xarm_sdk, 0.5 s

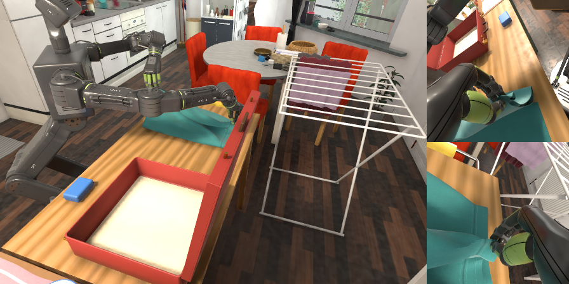R 708 -259 85, 0 0 -100, 89 46 0, 0, tips 16 44 122, 21 57 126, 5 53 125, -13 48 122, -28 51 110. L 363 -8 202, -1 -1 -100, 42 91 -1, 0, tips 16 -44 122, 22 -57 126, 5 -56 125, -13 -51 122, -28 -53 109. Base. Camera 274 -1210 724, 27 76 -59, 95 -31 3
right.set_servo_cartesian([708.1, -258.5, 85.1, 180.0, -0.2, 117.5])
right.set_gripper_position(0)
right.move_thumb(16.1, 44.5, 121.8)
right.move_index(20.7, 56.8, 125.8)
right.move_middle(5.1, 53.4, 124.8)
right.move_ring(-12.6, 48.5, 121.9)
right.move_little(-27.6, 50.9, 109.5)
left.set_servo_cartesian([362.8, -7.5, 201.6, -179.5, -0.1, 154.9])
left.set_gripper_position(0)
left.move_thumb(16.2, -43.5, 121.8)
left.move_index(22.0, -57.2, 125.6)
left.move_middle(4.9, -56.3, 125.2)
left.move_ring(-12.9, -51.1, 121.9)
left.move_little(-27.9, -52.5, 109.2)
base.move(0.0, 0.0, 0.0)

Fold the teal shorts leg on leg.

right.set_servo_cartesian([707.1, -259.3, 86.3, 179.9, -0.1, 117.5])
right.move_thumb(20.0, 73.4, 105.0)
right.move_index(19.5, 34.0, 115.2)
right.move_middle(5.1, 43.2, 119.6)
right.move_ring(-12.5, 48.8, 121.8)
right.move_little(-27.5, 50.9, 109.5)
left.set_servo_cartesian([361.0, -8.0, 202.5, -179.6, -0.1, 154.9])
left.move_thumb(19.6, -72.7, 105.2)
left.move_index(19.5, -35.2, 115.5)
left.move_middle(5.0, -45.5, 120.0)
left.move_ring(-12.7, -51.2, 121.6)
left.move_little(-27.8, -52.5, 109.2)
base.move(26.1, 38.4, 0.1)
